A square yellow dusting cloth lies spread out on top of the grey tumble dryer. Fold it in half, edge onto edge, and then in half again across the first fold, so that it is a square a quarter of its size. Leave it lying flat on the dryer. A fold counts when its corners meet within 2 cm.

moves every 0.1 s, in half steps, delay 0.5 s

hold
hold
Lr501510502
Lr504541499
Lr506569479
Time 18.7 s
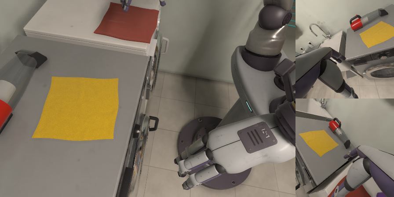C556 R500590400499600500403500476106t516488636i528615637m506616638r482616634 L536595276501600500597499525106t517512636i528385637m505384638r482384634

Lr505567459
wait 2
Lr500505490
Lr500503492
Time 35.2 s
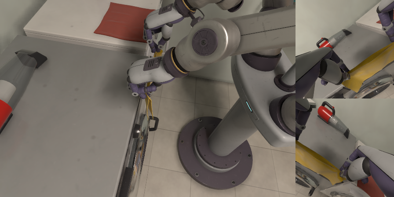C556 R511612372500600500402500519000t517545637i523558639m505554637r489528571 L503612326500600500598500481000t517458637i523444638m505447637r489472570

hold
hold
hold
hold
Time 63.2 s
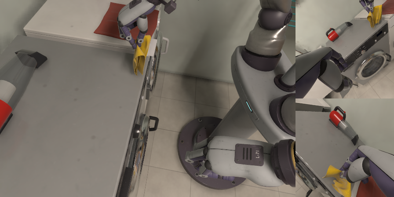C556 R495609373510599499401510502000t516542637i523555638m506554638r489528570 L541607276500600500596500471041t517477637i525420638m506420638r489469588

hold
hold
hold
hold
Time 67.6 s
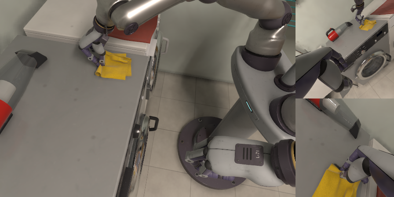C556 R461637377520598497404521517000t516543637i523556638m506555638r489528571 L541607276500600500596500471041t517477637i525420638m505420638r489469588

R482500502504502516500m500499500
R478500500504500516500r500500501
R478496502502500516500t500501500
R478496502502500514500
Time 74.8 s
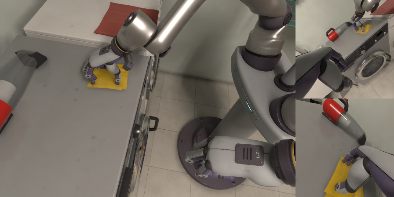C556 R468639358500600500400501510069t516509637i526594639m506594638r489531588 L541607276500600500596500471041t517477637i525420638m505420638r489469588

Rt500504500i499493500m500494500r500499495
Rt500499501m500496501r500499495
Rt500498501r500499495
Ri500497500r500500495
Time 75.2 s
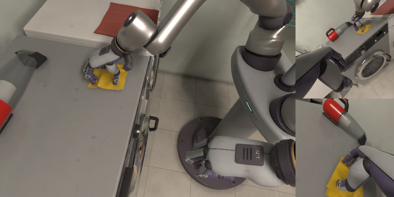C556 R468639358501600500400501509047t517525636i526590638m505586636r489529583 L541607276500600500596500471041t517477637i525420638m506420638r489469588

Rm500499500r500500498
R500506502502500494500t499498500r500501502
R496500504500502482500r500501505
R494496502498500472500t499498500r500501505
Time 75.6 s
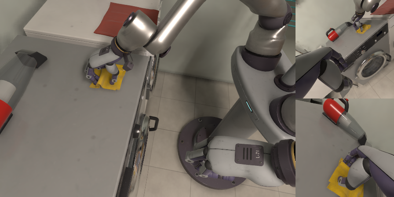C556 R468639358501600499400501509038t517528636i526585638m505580637r489528578 L541607276500600500596500471041t517477637i525420638m506420638r489469588

R496498498498498478500t500494501i500503501m500504501r500501506
R496502496498498486500t500494501m500505501r500501508
R496504498t500491500i501506500m500508500r500501508
R494506500t500496500i500503500m500504500r500501505
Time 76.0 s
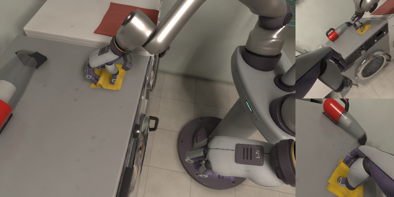C556 R467639358506600500401506510038t517526636i525582637m505579637r489529577 L541607276500600500596500471041t517477637i525420638m505420638r489469588

R494506502m500503501
R494506502t500503500i500501500m500501501
R494508502t501508499i500498500m500499500r500500499
R494508502t500504500m500497500r500501500
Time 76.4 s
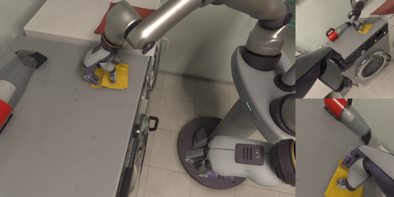C556 R467638358517599498402517509048t516519637i525583638m506583637r489530586 L541607276500600500596500471041t517477637i525420638m505420638r489469588

Rt500506499i500498500r500500499
R498508504502502502500t500499501i500501501m500501501r500500501
R500510504502502512500m500501501
R504510504504500520500t500498500
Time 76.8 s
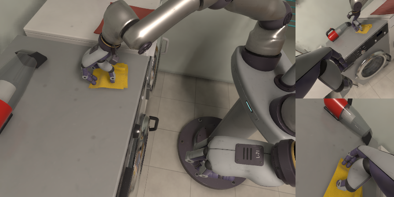C556 R465638358517599498402517509046t517520637i525582637m506583637r489531588 L541607276500600500596500471041t517477637i525420638m505420638r489469588

R506512504504500522500
R508512500502500518500t500497500i501506500m500504501
R510510500i501507500m500505501
R508510498t500496500i501508500m500506501
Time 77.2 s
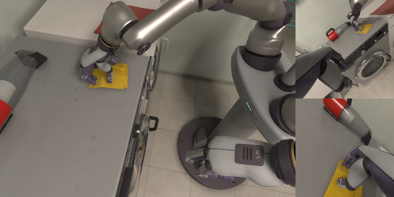C556 R464638358513599499401513509041t517522637i525579638m505580637r489531588 L541607276500600501596500471041t517477637i525420638m506420638r489469588

R508508498t500493500i501508500m500507500
R510508498t500492500m500507500
R508508498t500488500i501508500m500509500
R508508500t500489500
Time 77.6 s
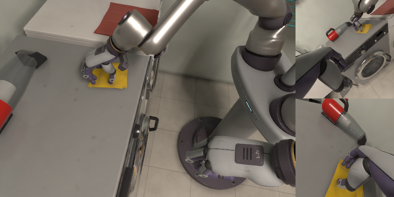C556 R465639358500600501400500509044t517521637i525582638m506582638r489531589 L541607276500600501596500471041t517477637i525420638m506420638r489469588

R508508500t500487500i501509500m500509501
R508508498t500488500
R506508498t500488500i501508500m500508501
R506508498t500490500i500504500
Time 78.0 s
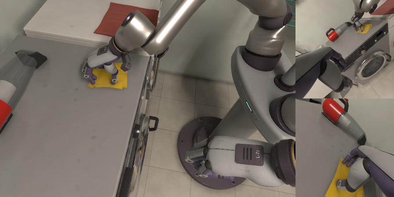C556 R467639358500600500400500509055t517518636i526589638m505589637r489531589 L541607276500600500596500471041t517477637i525420638m505420638r489469588

R504508500i500498500
Rt501496500i500499500
Rt501512500i500495500m500496500r500499498
Rt501526499i499490501m500489499r500498495
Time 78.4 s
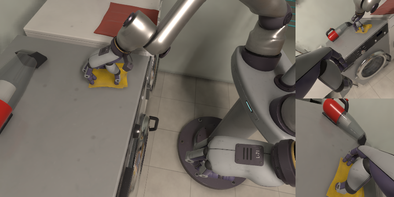C556 R468639358500600500400500509070t516509636i527598638m506593638r489531589 L541607276500600500596500471041t517477637i525420638m505420638r489469588

Rt502536496i499484500m500483497
Rt502527495i499486499m500485497r500499495
Rt501512498i499490499m500490499r500499495
Rt499499501m500494501r500499495
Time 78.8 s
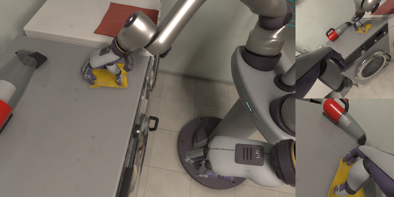C556 R468639358500600501400500509075t516505637i527597638m505595638r489530588 L541607276500600500596500471041t517477637i525420638m505420638r489469588

Rt499494503m500498502r500499495
Rm500499501r500499495
Ri500499500m500499501r500499495
Rt499496501r500501497
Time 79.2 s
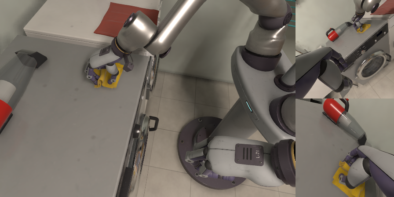C556 R468640358500600500400500509026t518538633i525582637m505578635r489529582 L541607276500600500596500471041t517477637i525420638m505420638r489469588

Rm500499501r500501500
Rt499496501r500501504
Rm500500501r500501505
Rt500496501r500501506
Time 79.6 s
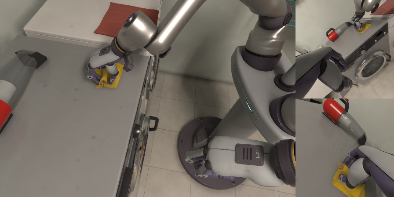C556 R468639358500600500400500509025t517535635i525578637m505574636r489527575 L541607276500600500596500471041t517477637i525420638m506420638r489469588

R502506500m500501501r500501505
R502496500r500501504
R502484498r500501503
R502468498r500500503
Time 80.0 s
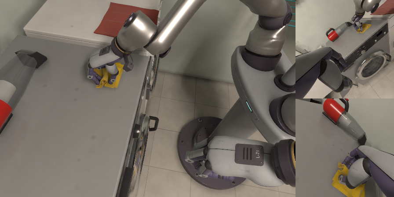C556 R468639358500600500400500509026t517533636i525578637m506573637r489528577 L541607276500600500596500471041t517477637i525420638m505420638r489469588

R500454500t500496500m500504500r500501505
R500452500t500490500i500505500m500509500
R500460498t500486501i501511501m500514500r500501503
R500476500t500484500i501515500m500515500
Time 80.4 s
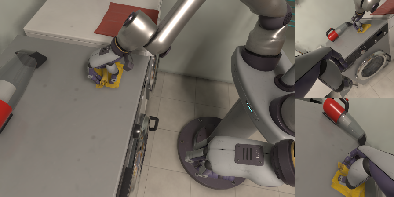C556 R468639358501600500400501509029t517530636i525578637m506574638r489530583 L541607276500600500596500471041t517477637i525420638m505420638r489469588

Ri501511500
hold
R500500500m500502500
Rt500506500i500497500m500498500
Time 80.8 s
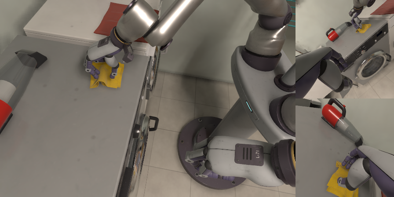C556 R468630358501600500400501509041t517523637i525581637m505581638r489531587 L541607276500600500596500471041t517477637i525420638m506420638r489469588

R490498500498496492500t500512500i499491500m500492500
R482498500498490484500t500512500i499487500m500488500
R496504498498490480500t500502500i500499500m500499500
R516508496498496480500t501513498i500494499m500494498r500499497
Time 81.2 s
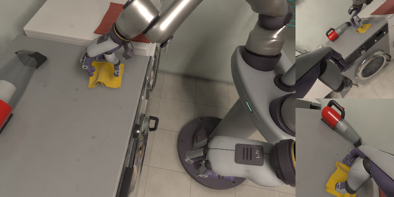C556 R468628358501600500400501509067t517510637i526594638m506593638r489531588 L541607276500600500596500471041t517477637i525420638m505420638r489469588

R520512498500500486500t500501500i500496500m500495500r500499500
R514518500t500501500i500496500m500496500r500500501
R504522502500500498500t500503500i500498500m500499500r500500501
R496522502t501518497i499492499m500493498r500499496
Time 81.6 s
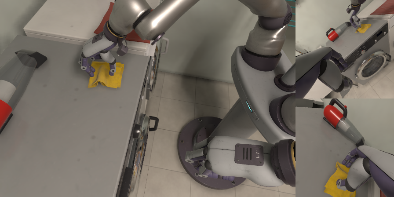C556 R467628358510599499401510504047t517521637i525584638m506584638r489531588 L541607276500600500596500471041t517477637i525420638m506420638r489469588

R492524500t499500500i500499500m500499500r500501500
R492522500t499492501m500501501r500501501
R492522500t499489502
R490520500r500500501
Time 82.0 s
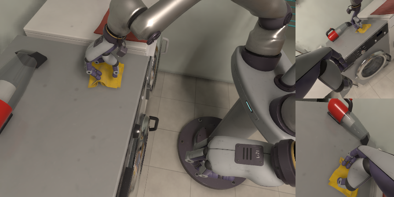C556 R470631358517599499402517504039t517525636i525580638m506581637r489530588 L541607276500600500596500471041t517477637i525420638m505420638r489469588

R490514502
R490508502
R488506500
R486504500i500502501
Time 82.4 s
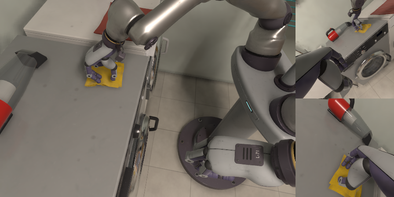C556 R469636358517599499402517504038t516525636i525579637m505579638r489531588 L541607276500600500596500471041t517477637i525420638m505420638r489469588

R490494502
R498480502i500503501m500502501
R508462504500500506500
R518448510502500514500i500500499m500501500
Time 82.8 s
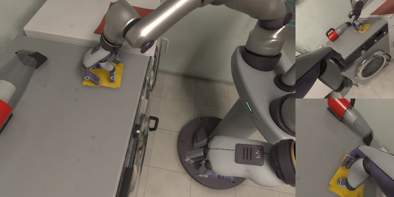C556 R466638358517599499402517504039t516523637i525578637m506579637r489531588 L541607276500600500596500471041t517477637i525420638m505420638r489469588

R524454526502500520500i500499500m500499500
R524468538502500522500i500499500
R518484530500500514500
R508496510
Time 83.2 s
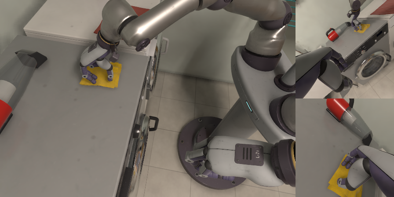C556 R465634359515599499401515504041t516523637i525581638m505580638r489531588 L540607276500600500596500471041t517477637i525420638m505420638r489469588

R502502500
hold
L498500502500500502500
L484502514504504508500
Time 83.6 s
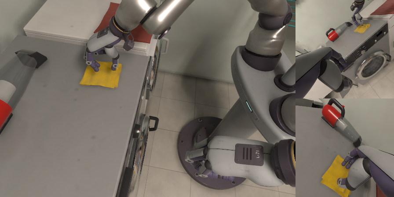C556 R469626364502600500400502504040t516523637i525580638m506579638r489531588 L541607276500600501596500471041t517477637i525420638m506420638r489469588

L466504528508506514500
L444508545512510520500
L427512557516512524500
L419516563516512526500
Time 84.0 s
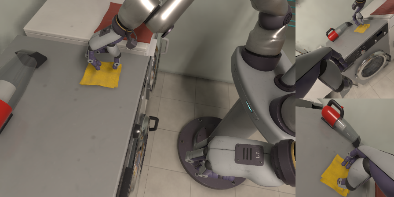C556 R470626364502600500400502504040t516523637i525580638m505579638r489531588 L541607276500600500596500471041t517477637i525420638m506420638r489469588

L421516563516512526500
L417516565518512528500
L417518565518514528500
L419520563518514528500
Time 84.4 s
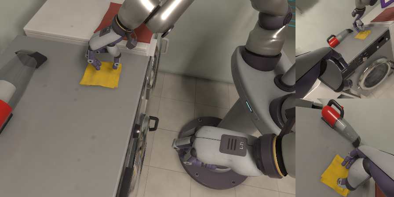C556 R470627364502600500400502504040t516523637i525580638m505579638r489531588 L529609286486599509592516465041t517477637i525420638m506420638r489469588

L419522563518512528500
L419522563518512528500
L417526565518514528500
L419528561518512528500
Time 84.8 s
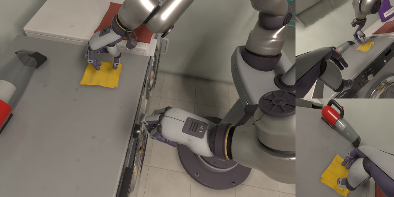C556 R470627364502600500400502504040t516523637i525580638m506579638r489531588 L513612298471594520585535460041t517477637i525420638m506420638r489469588

L419530563518512528500
L417532563518512530500
L419534561518514528500
L425534557520514528500
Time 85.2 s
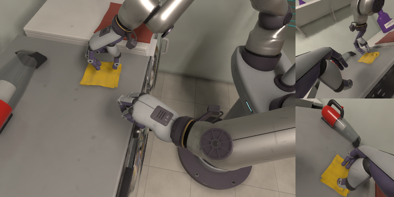C556 R470626364502600500400502504040t516523637i525580638m506579638r489531588 L492617315455582536570557458041t517477637i525420638m506420638r489469588

L435532553518512528500
L450528540516510526500
L464522530514508522500
L480514516508506512500
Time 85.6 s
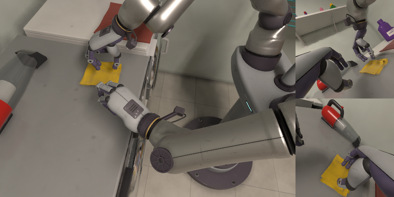C556 R470627364502600500400502504040t516523637i525580638m505579638r489531588 L474623329444566550553575460041t517477637i525420638m505420638r489469588

L494504506502502504500
hold
hold
R498500514500496502500t500499500i500502500m500502500
